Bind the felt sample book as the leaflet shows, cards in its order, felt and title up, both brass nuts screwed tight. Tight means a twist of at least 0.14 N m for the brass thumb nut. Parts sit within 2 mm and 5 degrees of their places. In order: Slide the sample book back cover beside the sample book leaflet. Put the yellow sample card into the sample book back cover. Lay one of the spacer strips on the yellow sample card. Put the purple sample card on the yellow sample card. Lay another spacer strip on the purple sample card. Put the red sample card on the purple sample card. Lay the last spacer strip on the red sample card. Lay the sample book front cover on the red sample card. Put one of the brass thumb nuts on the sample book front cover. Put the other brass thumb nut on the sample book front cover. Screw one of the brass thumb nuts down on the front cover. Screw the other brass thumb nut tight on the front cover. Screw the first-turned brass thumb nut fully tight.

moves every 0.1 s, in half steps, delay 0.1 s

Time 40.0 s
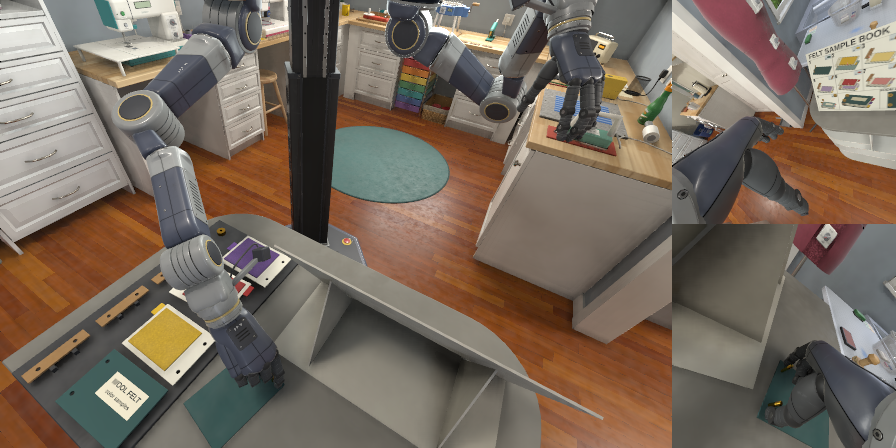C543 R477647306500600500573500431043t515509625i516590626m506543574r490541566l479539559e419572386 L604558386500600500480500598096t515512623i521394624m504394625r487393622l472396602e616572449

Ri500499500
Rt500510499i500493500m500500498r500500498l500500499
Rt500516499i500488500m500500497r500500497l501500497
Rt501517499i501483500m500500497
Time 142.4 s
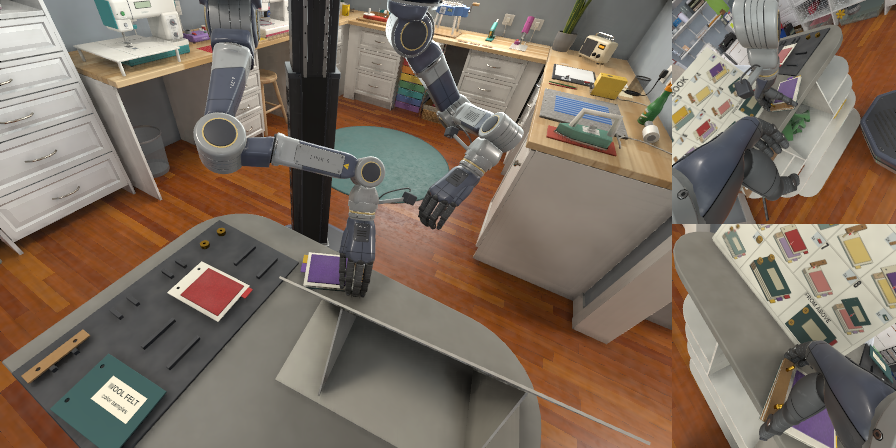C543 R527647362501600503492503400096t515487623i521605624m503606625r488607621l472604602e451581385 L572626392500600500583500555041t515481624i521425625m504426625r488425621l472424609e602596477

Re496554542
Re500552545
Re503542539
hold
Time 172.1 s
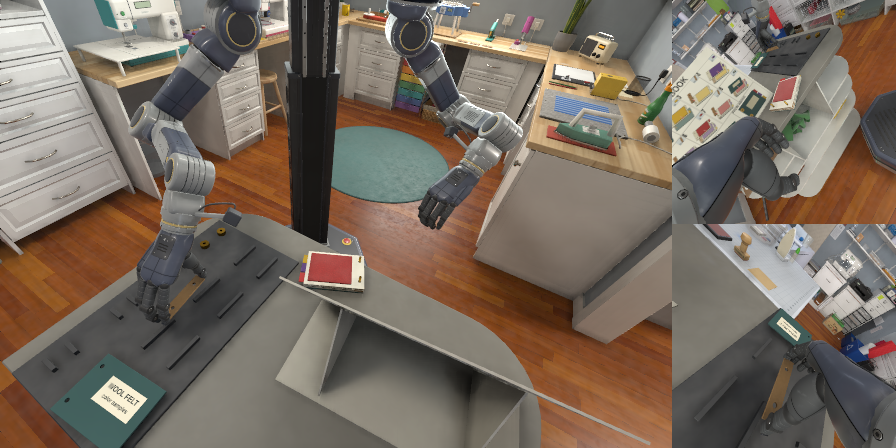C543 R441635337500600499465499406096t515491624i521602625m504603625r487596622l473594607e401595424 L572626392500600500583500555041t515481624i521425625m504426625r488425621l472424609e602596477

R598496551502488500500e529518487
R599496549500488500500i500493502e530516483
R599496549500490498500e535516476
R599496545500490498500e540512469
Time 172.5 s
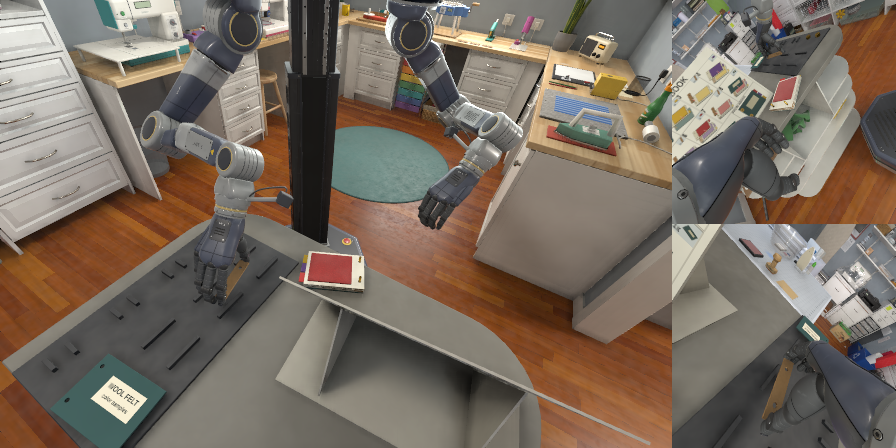C543 R460634347500600499472499404096t515491624i521602625m504603625r487596622l473594607e406598422 L572626392500600500583500555041t515481624i521425625m504426625r488425621l472424609e602596477

R602496542500490500500e548510462
R603498538502490500500e555508457
R604500534502490500500e561506455
R604502530500490500500e566502453
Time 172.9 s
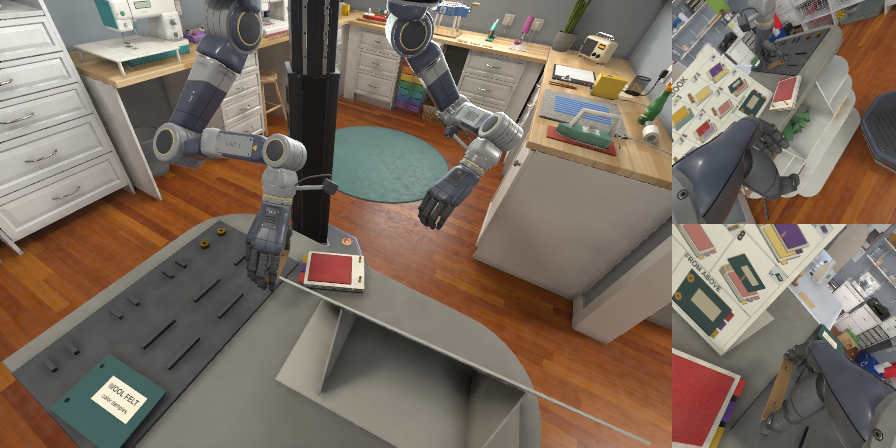C543 R485634356500600500480500402096t515491624i522602625m504603625r487596622l472594607e419600412 L572626392500600500583500555041t515481624i521425625m504426625r488425621l472424609e602596477

R605502526500490498500e570498452
R608500520500490498500e576492451
R609502516498490498500e582486454
R607502514498490500500e585482459
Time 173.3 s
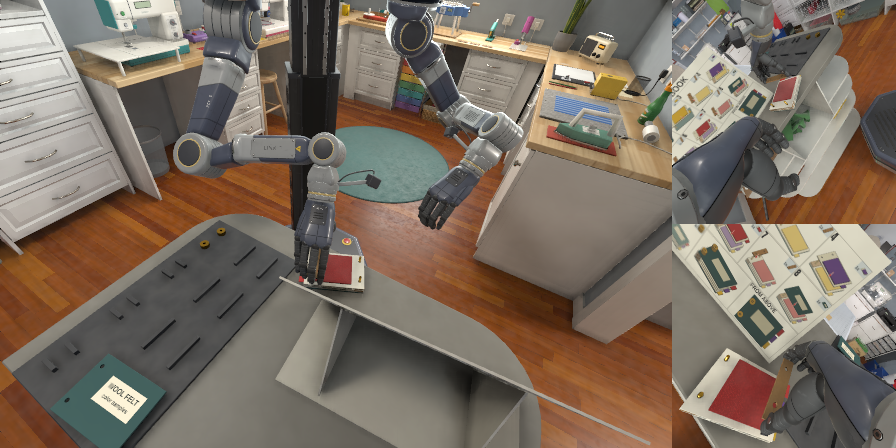C543 R506634360500600500486500401096t515491624i522602625m504603625r487596622l472595607e432600404 L572626392500600500583500555041t515481624i521425625m504426625r488425621l472424609e603596477

R600502511500490500500e582480467
R574512508500492498500e561486481
R544522504
R518518501
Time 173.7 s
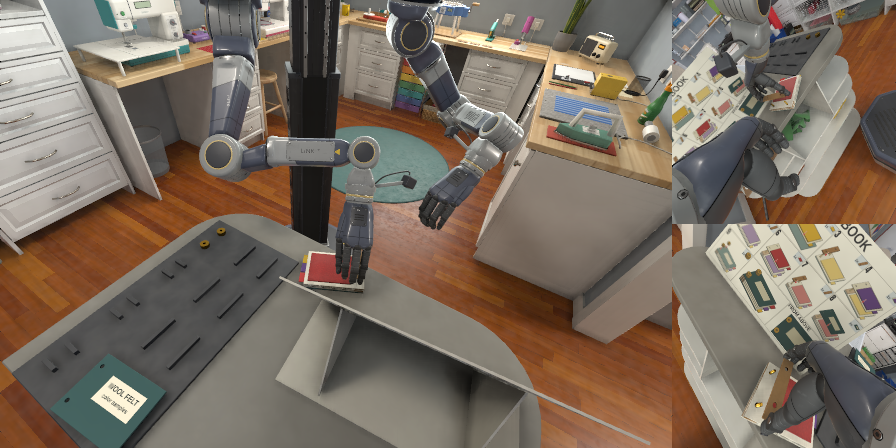C543 R525637362500600500492500400096t515491624i522602625m504603625r487596622l472595607e448596397 L573626392500600500583500555041t515481624i521425625m504426625r488425621l472424609e602596477

R504508503
R499504504
hold
R498502502
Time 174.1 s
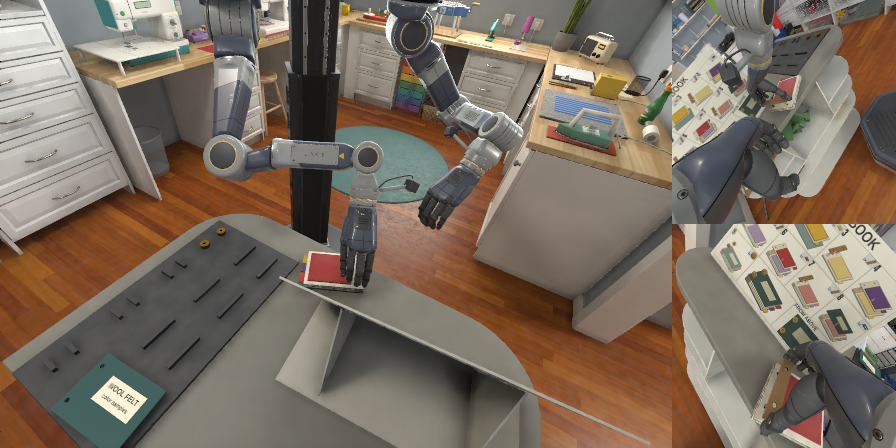C543 R526639362500600500492500400096t515491624i522602625m504603625r487596622l472595607e450596397 L572626392500600500583500555041t515481624i521425625m504426625r488425621l472424609e602596477

hold
hold
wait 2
Ri499494501m500498501
R496498501
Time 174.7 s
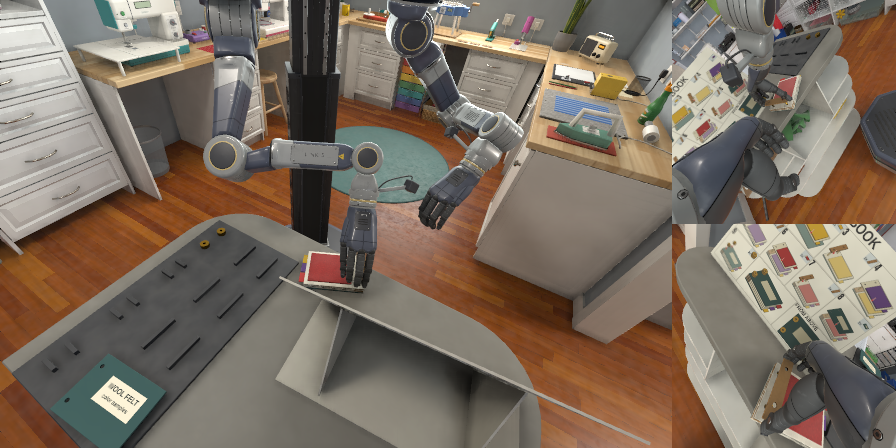C543 R526639362500600500492500400096t515491624i522602625m504603625r487596622l472595607e450596397 L572626392500600500583500555041t515481624i521425625m504426625r488425621l472424609e602596477

hold
R496500501
hold
hold
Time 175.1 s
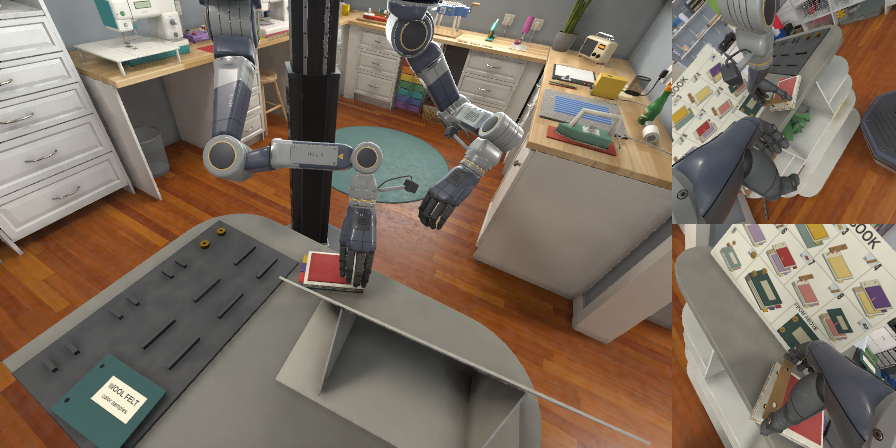C543 R526639362500600500492500400096t515492624i521602625m504603626r487596622l472595607e450597398 L572626392500600500583500555041t515481624i521425625m504426625r488425621l472424609e602596477

R500502502
R502504502
R500506502
R500506500
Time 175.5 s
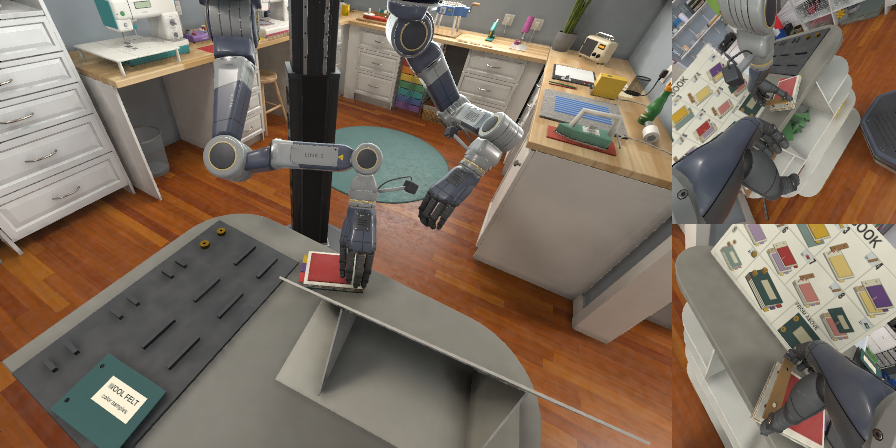C543 R526640362500600500493500400096t515492624i521602625m504603626r487596622l472595607e450597398 L572626392500600500583500555041t515481624i521425625m504426625r488425621l472424609e602596477

R498506500
R498506502
hold
R497502504
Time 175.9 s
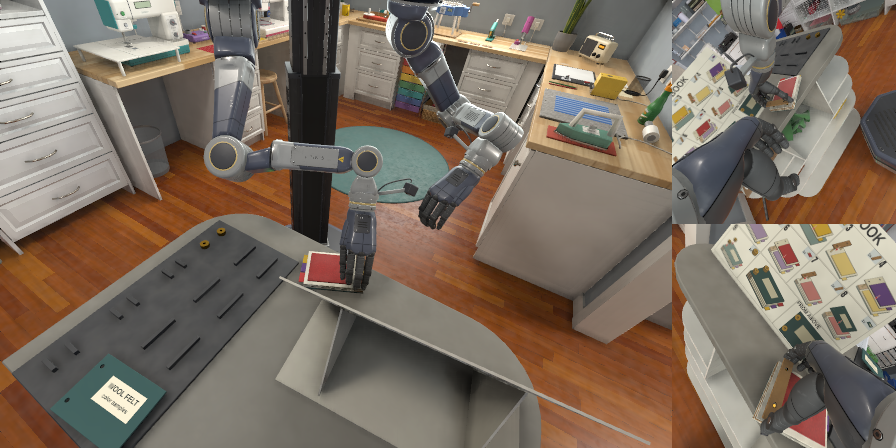C543 R526642362500600500493500400096t515492624i521602625m504603626r487596622l472595607e450597398 L572626392500600500583500555041t515481624i521425625m504426625r488425621l472424609e602596477

hold
hold
hold
R500506500
R500514502
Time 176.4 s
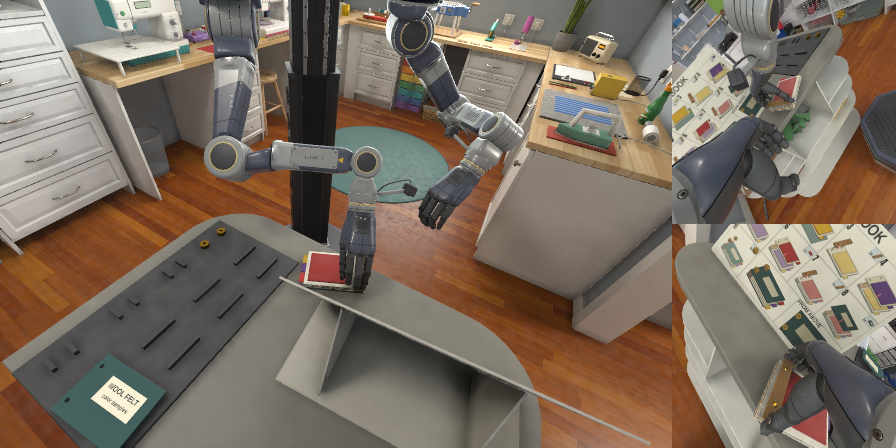C543 R526642362500600500492500400096t515492624i521602625m504603626r487596622l472595607e450597398 L572626392500600500583500555041t515481624i521425625m504426625r488425621l472424609e602596477

R500514502
R498510502
R498506502
hold
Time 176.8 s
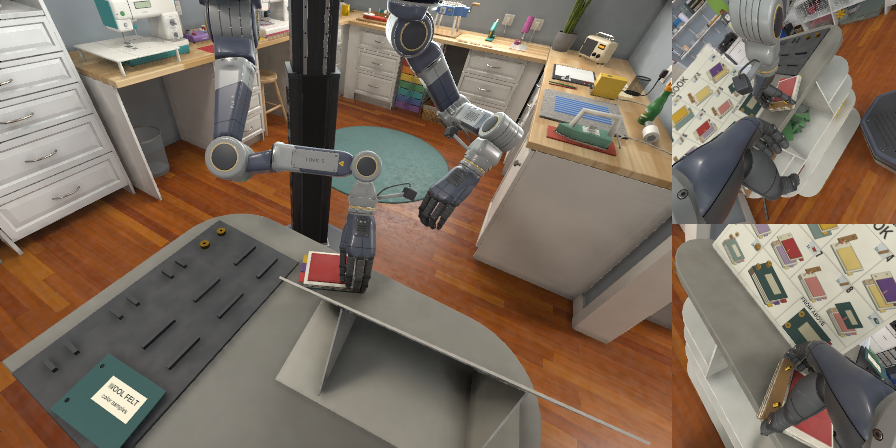C543 R526645362500600500492500400096t515492624i521603625m504603626r487596622l472595607e450598399 L572626392500600500583500555041t515481624i521425625m504426625r488425621l472424609e602596477

hold
Rt500507501i500495501m500498500
Rt500502500i500498500m500499500l500501500
Rt500499500i500501500m500501500r500501500
Rt500498500i500502500r500503500l500502499
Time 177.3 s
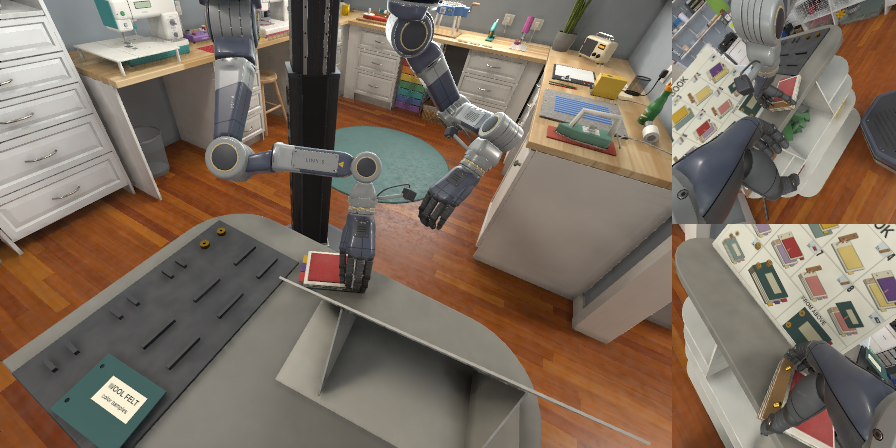C543 R526645362500600500492500400096t515491624i521603624m504603626r487596622l472596607e450598399 L572626392500600500583500555041t515481624i521425625m504426625r488425621l472424609e602596477

Rt500498500i500503500r500504500l500503499
Rt500498499r500504500
Ri500501500r500503500
Rr500502500
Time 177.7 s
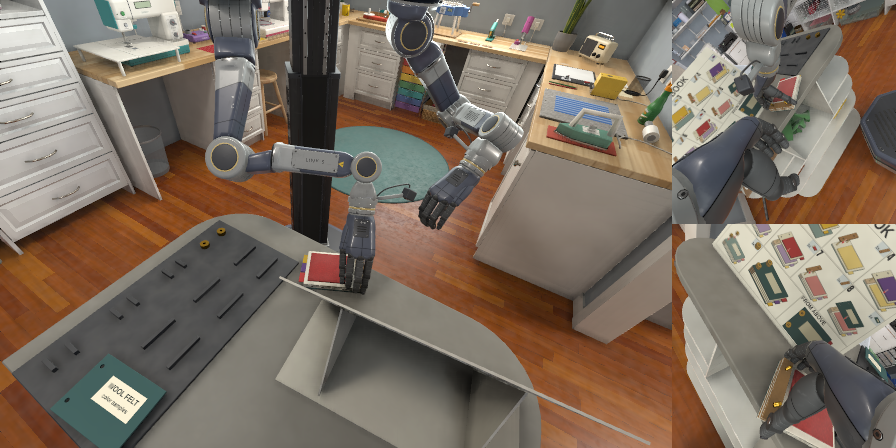C543 R526645362500600500492500400096t515488623i521606624m504605626r487599622l472598606e450598399 L572626392500600500583500555041t515481624i521425625m504426625r488425621l472424609e602596477

hold
R498498502
R498494502
R498480500
R496464499r500499500
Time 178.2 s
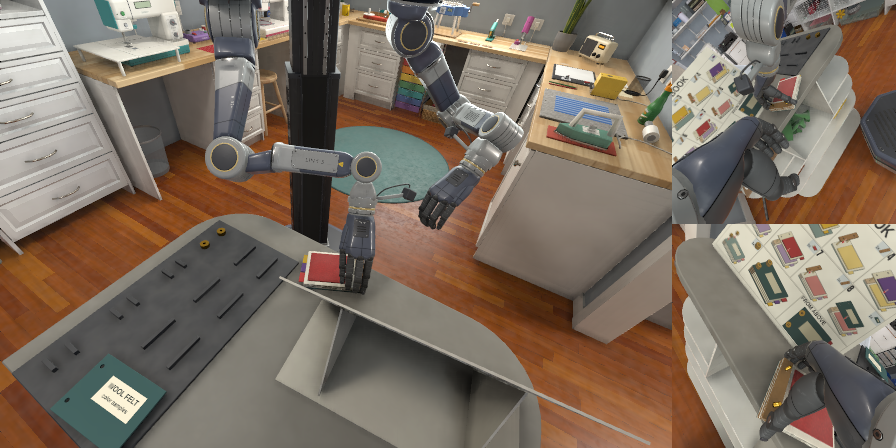C543 R526644363500600500493500400096t515487622i521606624m504605626r487601622l472598606e450598399 L572626392500600500583500555041t515481624i521425625m504426625r488425621l472424609e602596477

R484450499i500502499m500501500r500504500l500504498e491486484
R466442498500502500500i500501500r500506500l500507496
R434454496500506502500i500501500
R406470490500508500500i500501500m500501499
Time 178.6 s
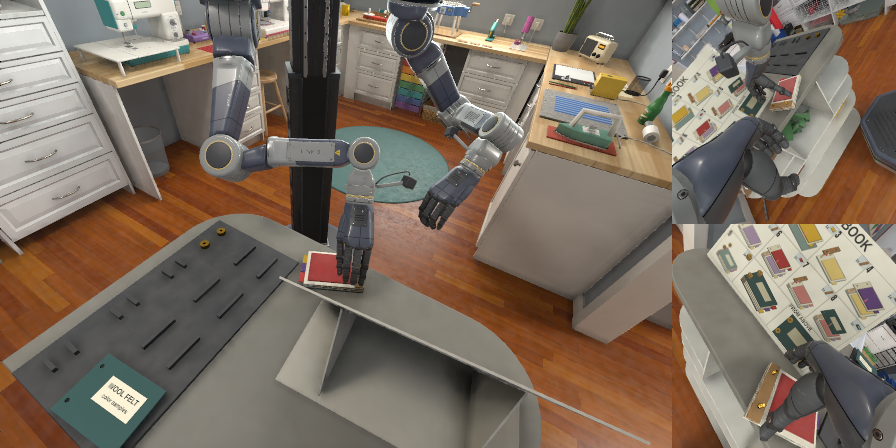C543 R523635362500600500492500400096t515487622i521606624m504605626r487605622l472601604e447596397 L573626392500600500583500555041t515481624i521425625m504426625r488425621l472424609e602596477

R394480482500508500500i500499500e419510528
R393484474500508500500e424504526
R396488466500510500500e429502529
R400494461502510500500e437500531
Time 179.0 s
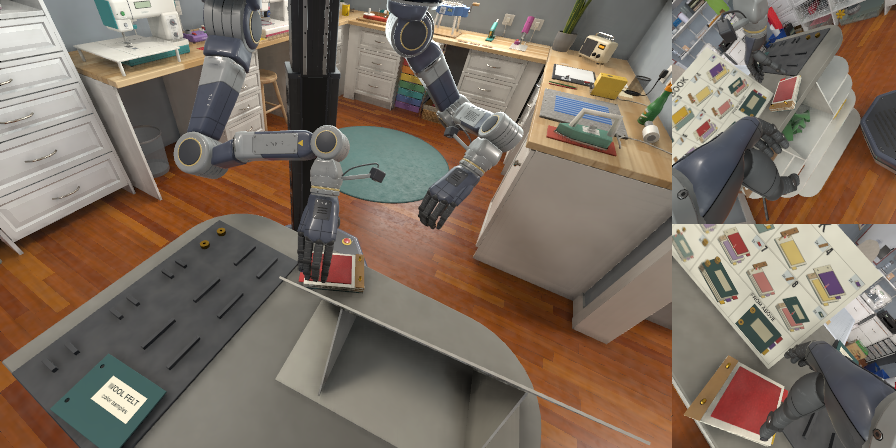C543 R499629357501600500485500401096t515487622i521606624m504606625r487607622l473602604e427599404 L572626392500600500583500555041t515481624i521425625m504426625r488425621l472424609e602596477

R403496453502510502500e446496526
R408498448500510502500e453494522
R411500443500508500500e458490517
R413502441500508500500e463488511
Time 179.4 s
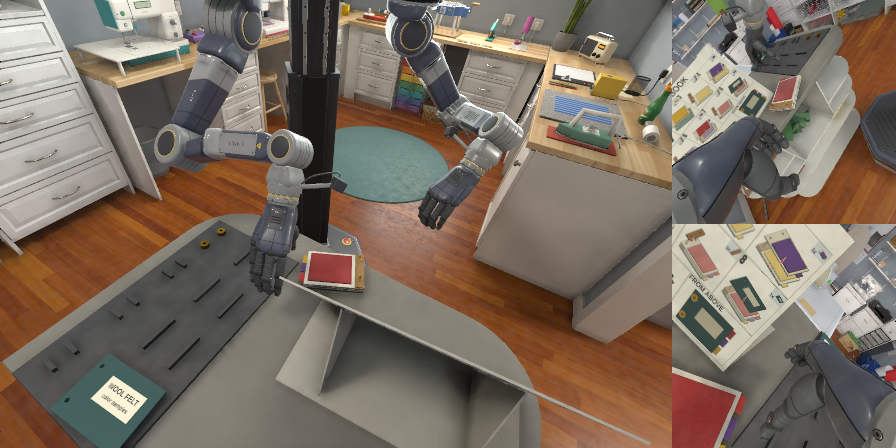C543 R479629346500600500478500402096t515487622i521606624m504606625r487607622l473602603e416597410 L572626392500600500583500555041t515481624i521425625m504426625r488425621l472424609e602596477

R414504437498510502500l499502499e470486507
R417506435498510500500e475486501
R419506432500508500500e479482494
R422506428500508500500e485478485
